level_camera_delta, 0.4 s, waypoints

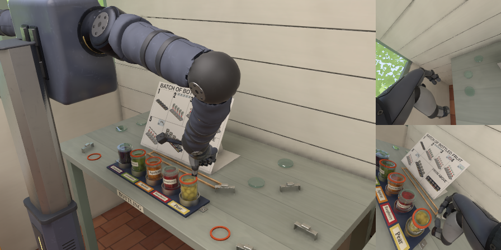R -2 572 953, -7 98 19, 29 -16 94, 6, tips 17 31 106, 18 62 108, 6 43 74, -10 40 66, -22 39 59. L -440 378 1563, 0 100 0, -37 0 -93, 67, tips 15 -6 124, 24 -87 125, 7 -87 125, -10 -40 66, -21 -39 60. Base. Camera 700, -2 40 92, 100 6 0

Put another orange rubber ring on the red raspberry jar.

R550529407494500494499t500500500i500500500m500500500r500500500l500500500 L501500500500500500501t500500500i500500500m500500500l500500500 B500500500
